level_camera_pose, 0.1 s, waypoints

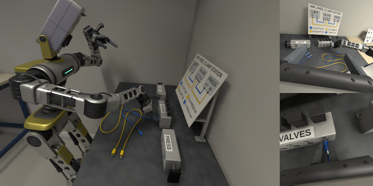R 125 531 721, 56 82 -3, -6 0 -100, 13. L -190 180 1030, 81 38 -45, -45 -8 -89, 110. Base. Camera 581, 2 45 89, 100 -5 0
R531633430556582497494500400013 L453545507581538455455492411110 B500500500

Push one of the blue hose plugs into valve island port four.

R533633431558581496494500400000 L453545508581538455455492411110
